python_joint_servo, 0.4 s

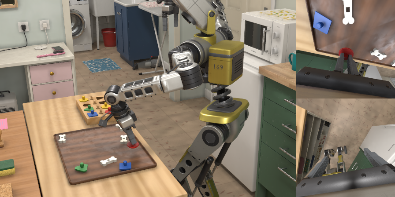R joints 125 57 -90 101 116 -115 49, 378 -278 347, 0 0 -100, 0 -100 0, 110. L joints 81 129 -98 110 -80 89 32, 97 525 70, -18 -24 -95, 80 -60 0, 12. Torso joints 371. Base. Camera -745 1698 800, 51 -78 -36, -84 -54 -3
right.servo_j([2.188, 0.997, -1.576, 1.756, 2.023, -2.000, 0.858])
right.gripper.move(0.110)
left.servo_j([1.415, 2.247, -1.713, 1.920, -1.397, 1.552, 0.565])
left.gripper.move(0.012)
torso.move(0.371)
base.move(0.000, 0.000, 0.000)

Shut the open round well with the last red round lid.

right.servo_j([2.187, 0.998, -1.576, 1.757, 2.022, -1.999, 0.858])
left.servo_j([1.441, 1.993, -1.646, 1.979, -1.343, 1.559, 0.939])
left.gripper.move(0.000)
